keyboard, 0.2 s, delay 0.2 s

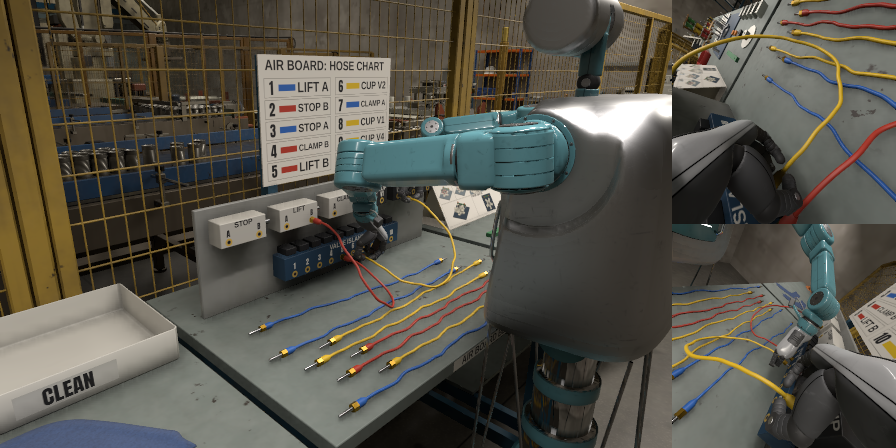R 219 363 1347, -1 100 2, -71 0 -70, 9, tips 18 30 106, 18 64 108, 6 43 73. L 78 492 1212, -36 93 -3, -69 -29 -67, 9, tips 18 -30 107, 18 -64 107, 6 -43 73. Base. Camera 541, 0 30 95, 100 0 0

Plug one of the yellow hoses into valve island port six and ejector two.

R> x4 thumb 0 4 0 index 0 -4 0 L> x3 thumb 0 -4 1 index 0 3 1
